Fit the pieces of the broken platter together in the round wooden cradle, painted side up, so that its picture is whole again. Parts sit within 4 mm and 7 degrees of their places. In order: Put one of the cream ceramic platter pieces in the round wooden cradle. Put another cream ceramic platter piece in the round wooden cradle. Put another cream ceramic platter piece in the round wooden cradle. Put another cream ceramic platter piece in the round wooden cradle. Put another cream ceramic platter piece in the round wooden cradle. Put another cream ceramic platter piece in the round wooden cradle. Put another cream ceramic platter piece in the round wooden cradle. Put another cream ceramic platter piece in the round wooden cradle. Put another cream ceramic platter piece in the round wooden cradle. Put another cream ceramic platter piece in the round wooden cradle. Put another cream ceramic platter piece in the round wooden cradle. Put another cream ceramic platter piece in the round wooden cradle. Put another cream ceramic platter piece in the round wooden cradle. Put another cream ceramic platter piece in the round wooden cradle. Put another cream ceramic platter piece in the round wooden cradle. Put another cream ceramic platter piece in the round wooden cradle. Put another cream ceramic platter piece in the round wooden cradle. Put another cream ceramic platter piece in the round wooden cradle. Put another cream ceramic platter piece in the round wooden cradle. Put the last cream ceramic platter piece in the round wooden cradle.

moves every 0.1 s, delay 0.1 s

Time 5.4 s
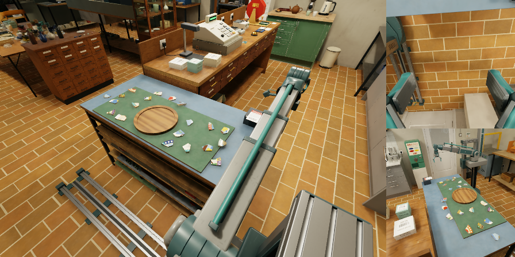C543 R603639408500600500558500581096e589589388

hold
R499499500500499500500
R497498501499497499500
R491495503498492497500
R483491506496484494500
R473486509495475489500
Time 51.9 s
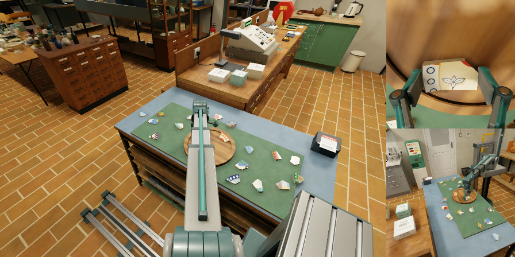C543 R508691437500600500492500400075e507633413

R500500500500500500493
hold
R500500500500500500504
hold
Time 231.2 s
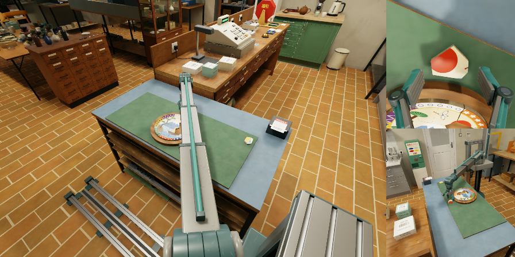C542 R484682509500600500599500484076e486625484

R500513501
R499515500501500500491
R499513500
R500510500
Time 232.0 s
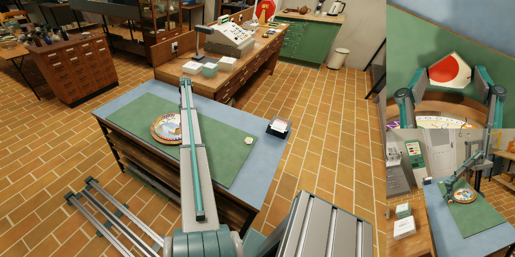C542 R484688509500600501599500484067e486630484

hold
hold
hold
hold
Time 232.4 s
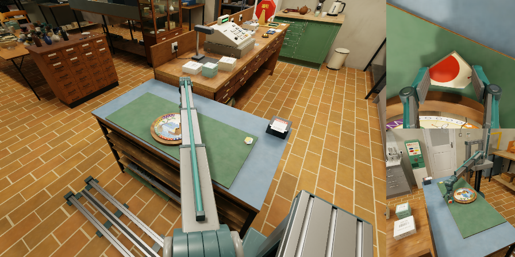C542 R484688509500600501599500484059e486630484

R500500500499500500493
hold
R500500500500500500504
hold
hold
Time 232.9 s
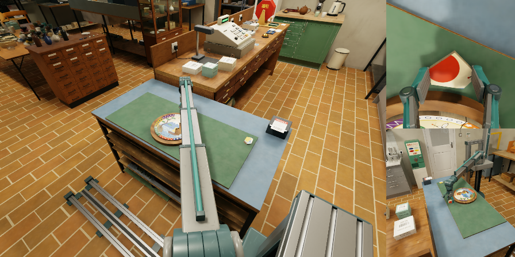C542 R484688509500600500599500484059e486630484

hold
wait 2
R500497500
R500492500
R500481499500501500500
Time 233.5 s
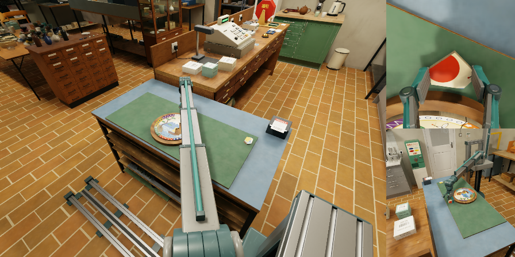C542 R484688509500600500599500484059e486630484

R499474497500503500500
R499474489500509500500
R498480479500517500500
R497489466500527500500
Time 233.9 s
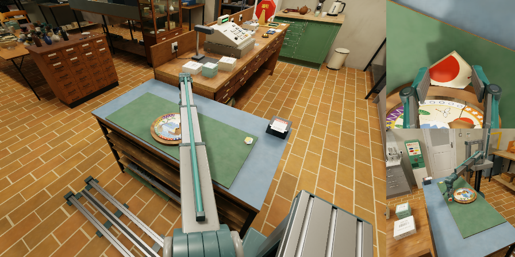C542 R484680507500600501598500478059e486624483

R496495455500536500500
R495499448500542500500
R495500445500545500500
R495500444500545500500
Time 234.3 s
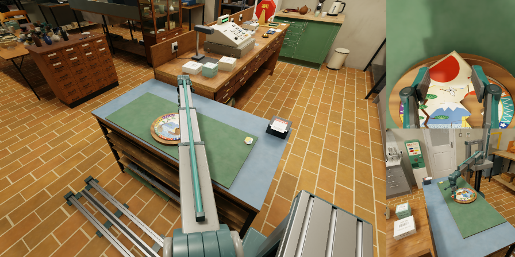C542 R482678492500600501580500441059e485621469

R495500445500545500500
R496502451500540500500
R497503459499534500500
R498504472499524500500
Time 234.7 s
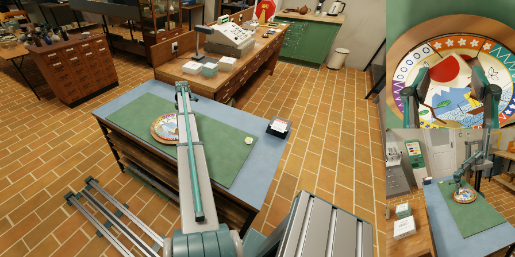C542 R481678474501600501542501409059e483621451

R498504483499515500500
R499503492500507500500
hold
R500500499
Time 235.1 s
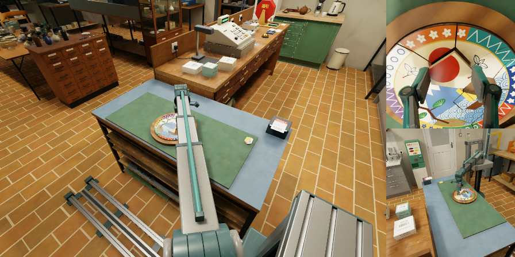C542 R480680468501600500525500403059e483623444

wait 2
R500501500
R500503500
R499505500
R499505500
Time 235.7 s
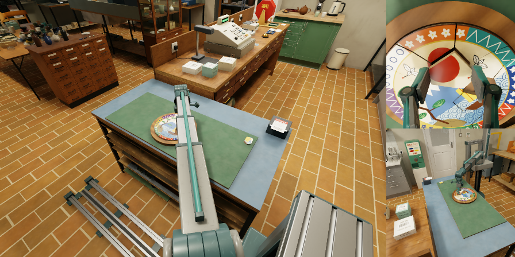C542 R480680468501600500525500403059e483623443

R500505500
R500505500
R500505500
R500505500
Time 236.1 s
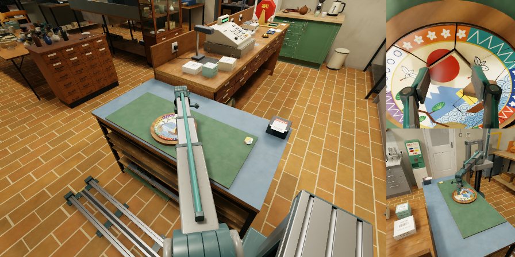C542 R480682468501600500525500403059e483625443

R500504500
hold
hold
hold
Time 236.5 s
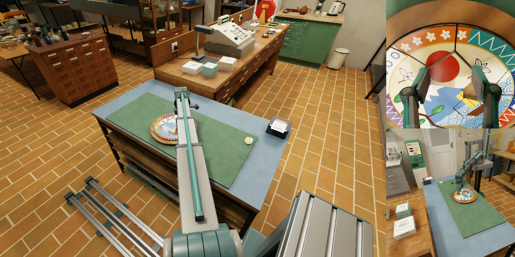C542 R480683468501600500525500403059e483626443

R500500500500500500515
R500500500500500500507
hold
hold
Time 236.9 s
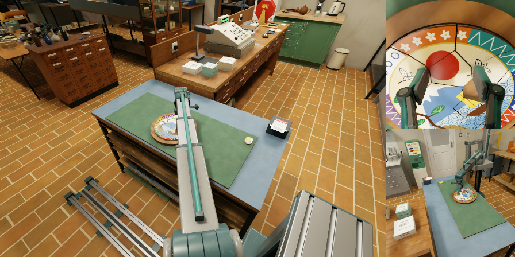C542 R480683468501600500525500403066e483626443

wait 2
R500496500
R500492500
R501485500
R503480499500497500507
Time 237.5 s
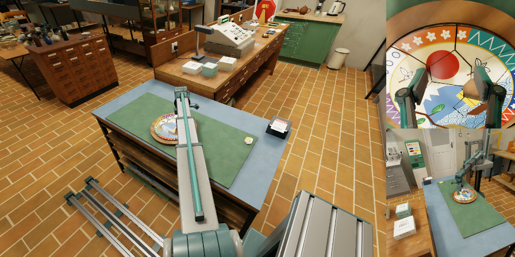C542 R480682468501600500525500403066e483625443

R511483497500491500500
R521489494500482500500
R534496490500471500500
R544499487500462500500
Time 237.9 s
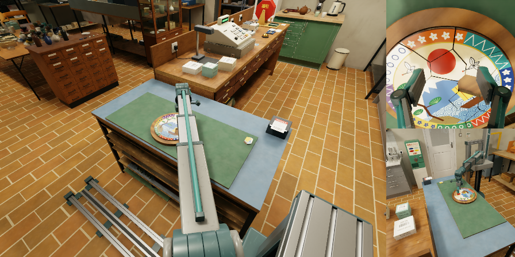C542 R483677467501600500534500406073e485620442

R550500484500455500500
R554500484500452500500
R555500483500451500500
R555500484500451500500
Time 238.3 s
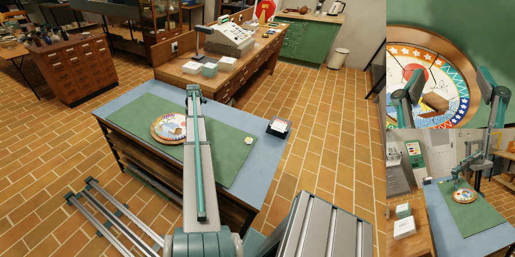C542 R499677462500600501574500432073e499620437

R555500483500451500500
R555500483500450499500
R556500483500450499500
R556500483500450499500
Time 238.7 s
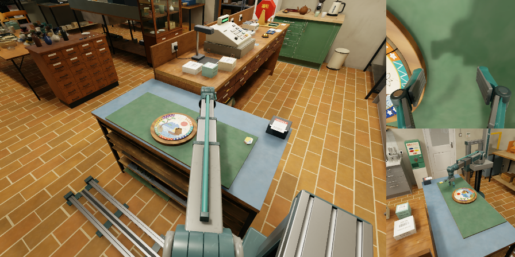C542 R518677457499600501599501483073e516620431

R556500484500451499500
R555500483500451499500
R555500483500451499500
R555500483499450499500
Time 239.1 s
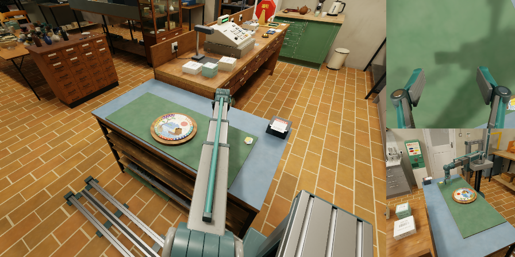C542 R537677451499600501592500540073e532620426

R555500484499450499500
R555500484500450499500
R556500483500451500500
R555500483500451500500
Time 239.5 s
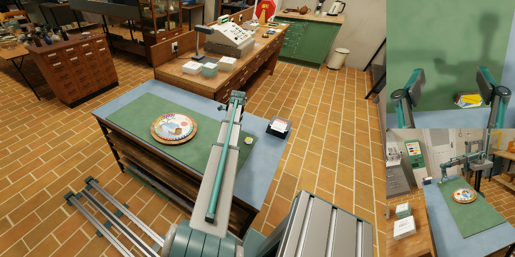C542 R555677446500600500554500584073e548620422

R553502484500453499500
R548504486500457499500
R538509489500466499500
R526514492500476500500
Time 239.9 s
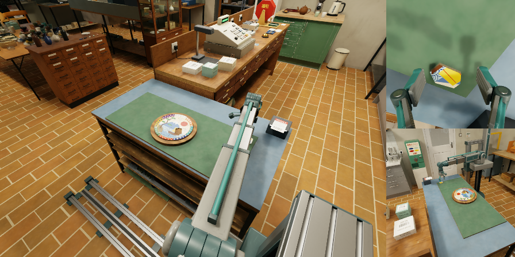C542 R574677440500600500502500600073e564620417

R514515495500486500500
R506512498
hold
R501502500
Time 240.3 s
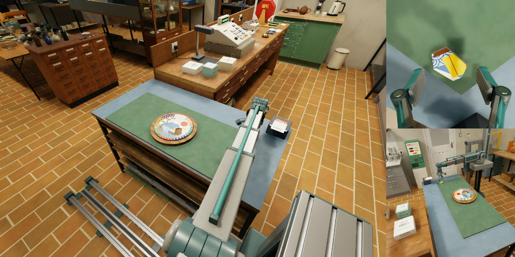C542 R580682438499600500480500598073e570624415

hold
hold
R500504500
R500509500
R500513500
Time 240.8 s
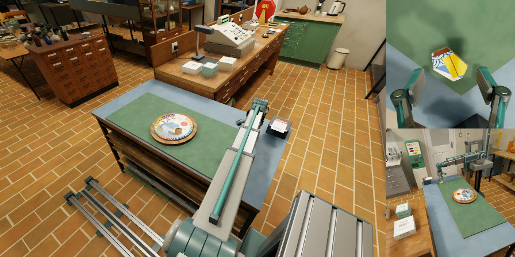C542 R581682438500600500480500598073e570625415

R500515500500500500491
R500512500
R500509500
R500505500
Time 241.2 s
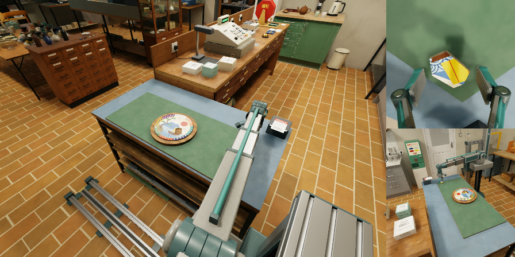C542 R581687438500600500480500598069e570629415

hold
hold
R500500500500500500486
hold
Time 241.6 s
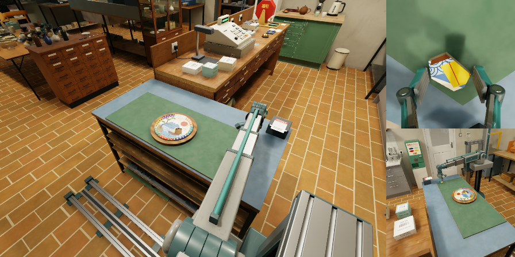C542 R581688438500600500480500598064e570630415

hold
hold
hold
R500500500500500500493
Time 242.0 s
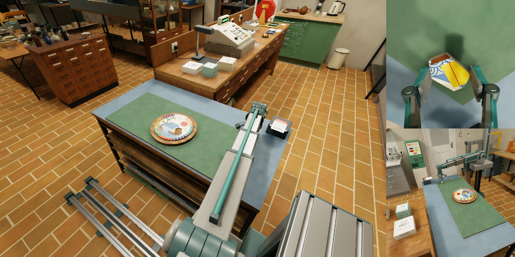C542 R581688438500600500480500598055e570630415

R500500500500500500504
hold
hold
hold
hold
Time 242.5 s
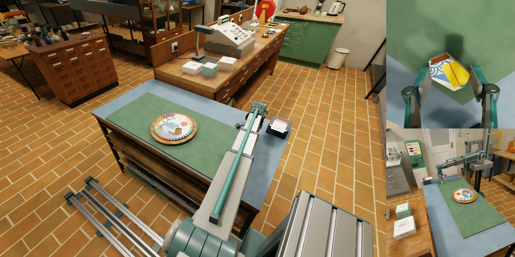C542 R581688438500600500480500598055e570630415

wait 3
R500496500
R500491500
R498481500
R495474500
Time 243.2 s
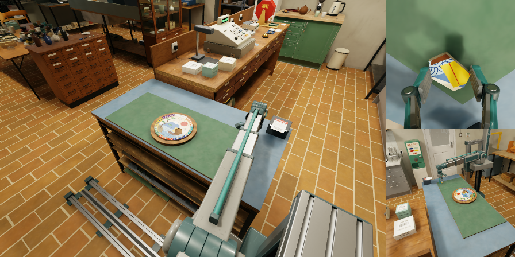C542 R581687438500600500480500598055e570629415

R485475502500498500500
R472482504500496500500
R454490507500494500500
R440495509500492500500
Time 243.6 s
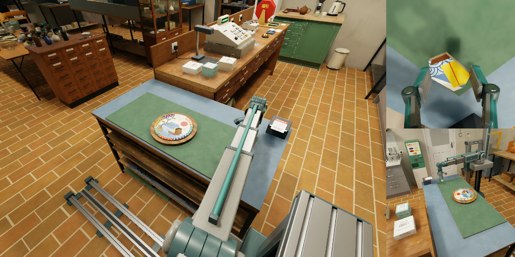C542 R576679439500600500478500598055e566622416

R430498510500491500500
R426500511500490500500
R424500511500490500500
R424500512500490501500
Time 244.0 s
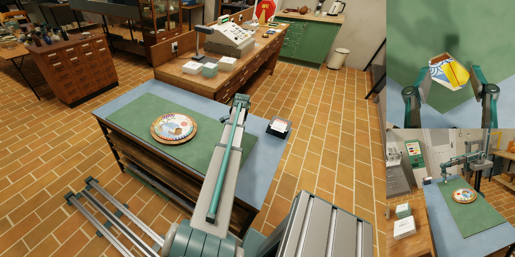C542 R555678442500600500469500595055e547621418

R423500512500491501500
R423500512500491501500
R423500511500490501500
R424500511500490501500
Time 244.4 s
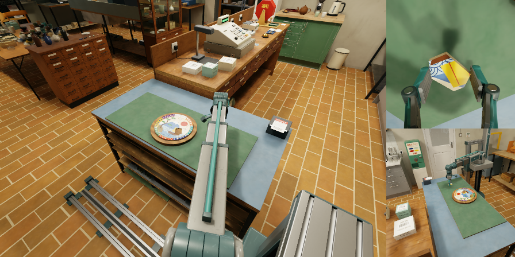C542 R529678446500600500458500591055e525621421

R424500511500490501500
R424500511500490501500
R424500511500490500500
R426500511500491500500
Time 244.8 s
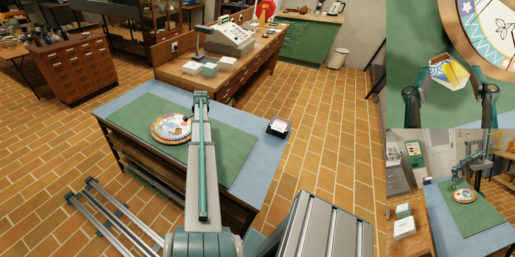C542 R503678450500600500448500585055e503621425

R433501510500492501500
R444503509500493501500
R461504506500495501500
R476504503
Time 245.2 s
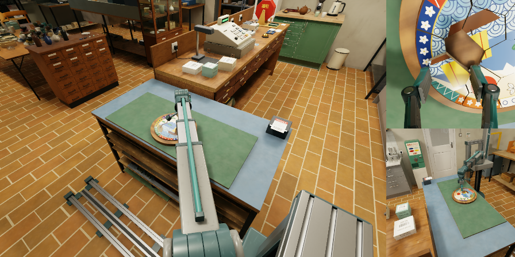C542 R479678453500600500439500580055e483622428

hold
R496501500
hold
R500500500500499500500
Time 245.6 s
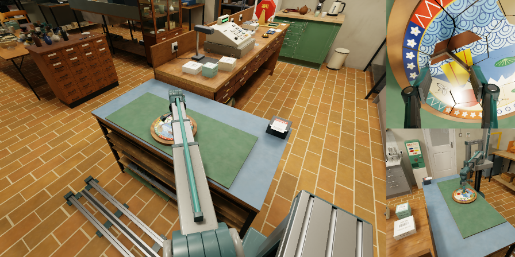C542 R473680454499600500438500578055e478622429

hold
hold
hold
R500501500
R500502501
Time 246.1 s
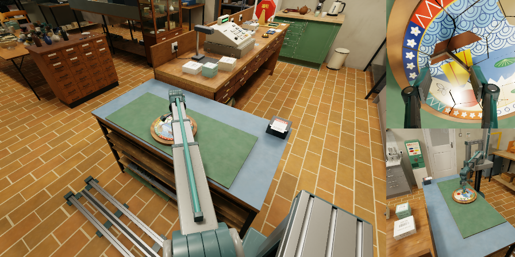C542 R473680454500600500437500578055e478623429

R500504501
R500505500
R500506500
R500505500
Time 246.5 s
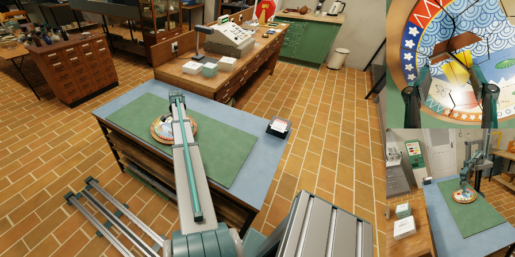C542 R473681454500600500437500578055e478624430

R500505500
R500505500
hold
R500502500
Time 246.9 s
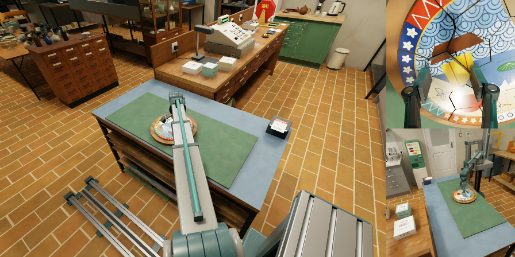C542 R473683454500600500437500578055e478625430

hold
hold
R500500500500500500515
R500500500500500500508
hold
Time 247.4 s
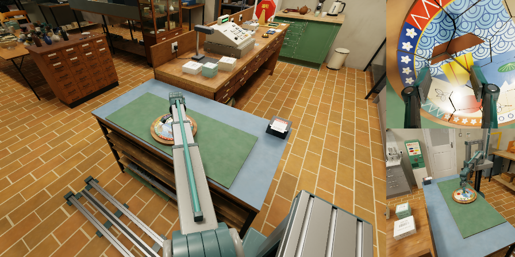C542 R473683454500600500437500578056e478626430

hold
hold
hold
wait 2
R500494501501500500500
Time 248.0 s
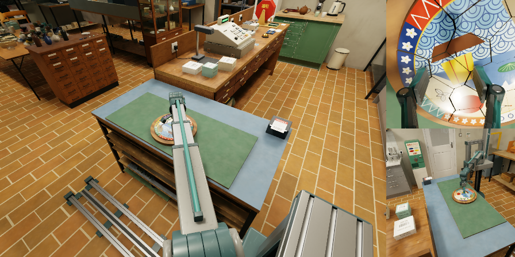C542 R473683454500600500437500578063e478626430

R501488503501500499533
R502477508503500497500
R502468513504500495500
R503453519506500493500
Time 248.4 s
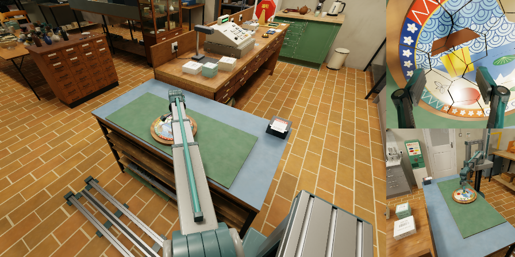C542 R474678456501600502437499578077e477623430

R504441523507500491500
R504432526507500490500
R504430526507500490500
R504436524507500491500
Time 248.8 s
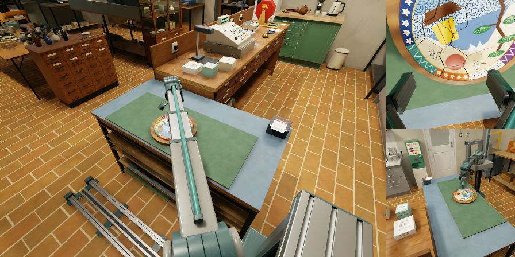C542 R475662462510599509437500578096e474607433

R503446520506500493500
R502463514504500495500
R501478509503500497500
hold
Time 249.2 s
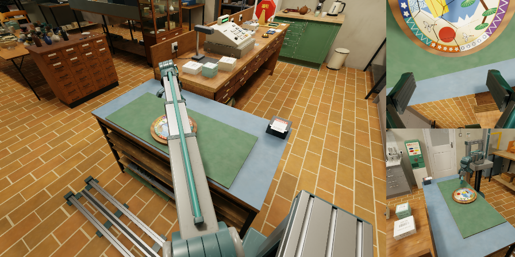C542 R476641470519597516437500578096e470592437

hold
hold
hold
hold
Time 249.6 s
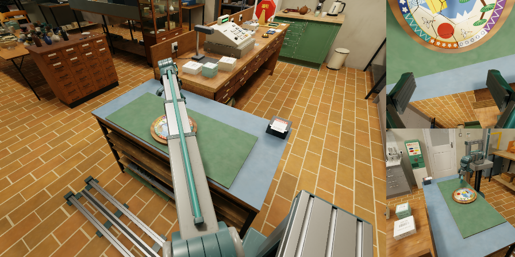C542 R476640470520597517437499578096e470590437

hold
hold
hold
hold
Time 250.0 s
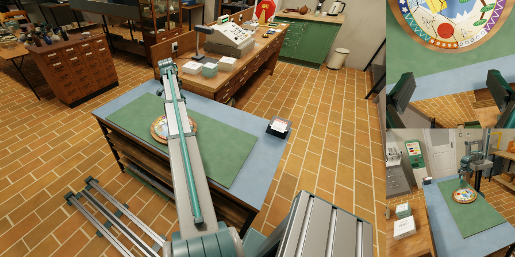C542 R476640470520597517437499578096e470590437

hold
hold
hold
hold
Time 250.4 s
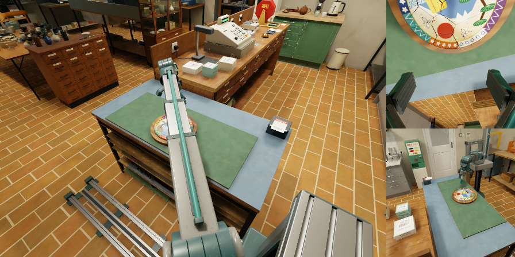C542 R476640470520597517437499578096e470590437

done
